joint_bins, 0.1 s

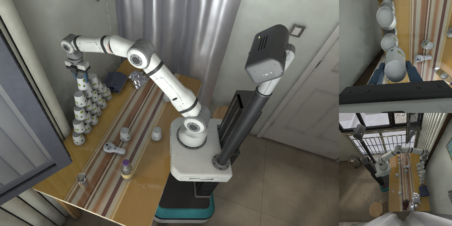R joints 23 42 66 0 72 -96, 667 -258 404, 0 0 -100, -95 30 0, 49. Torso joints 614. Base. Camera 281 649 1297, -8 -61 -79, -100 1 9

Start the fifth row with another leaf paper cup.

128 131 125 128 127 128 113 128 128 128 128
